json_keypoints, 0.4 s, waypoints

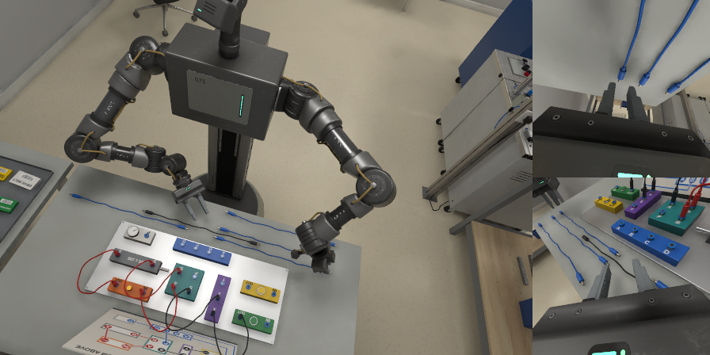R 391 26 891, 53 68 -50, 79 -62 0, 39. L 440 530 873, 0 50 -87, -100 0 0, 22. Base. Camera 885 224 1986, -56 0 -83, -24 96 16
{"right": {"points": [326.8, -55.6, 951.1, 367.9, 44.1, 890.9, 414.0, 8.0, 891.1]}, "left": {"points": [440.2, 469.5, 977.1, 419.2, 529.6, 873.3, 460.8, 529.7, 873.2]}, "base": [0.0, 0.0, 0.000]}

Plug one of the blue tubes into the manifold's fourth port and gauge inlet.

{"right": {"points": [327.1, -55.5, 951.0, 368.2, 44.3, 890.8, 414.3, 8.1, 890.9]}, "left": {"points": [442.1, 471.9, 942.0, 421.4, 532.1, 838.2, 463.0, 531.8, 838.0]}}
